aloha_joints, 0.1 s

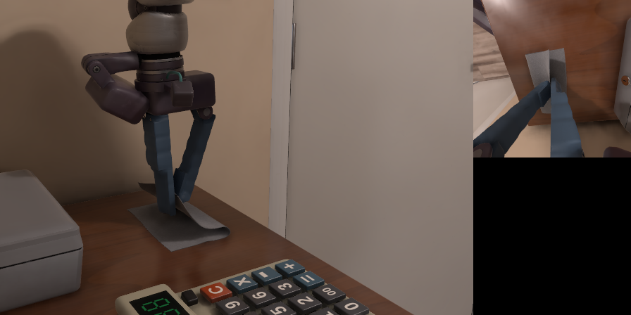R joints 1 31 -1 2 -2 27 45, 734 -13 34, -3 -3 -100, 70 71 -5, 1. Torso joints 309. Camera 492 660 313, 20 -94 -28, -98 -21 0
[0.025, 0.543, -0.016, 0.037, -0.035, 0.465, 0.794, 0.01, 0.309]

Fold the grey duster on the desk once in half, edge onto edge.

[0.031, 0.548, -0.017, 0.034, -0.013, 0.458, 0.786, 0.00, 0.309]
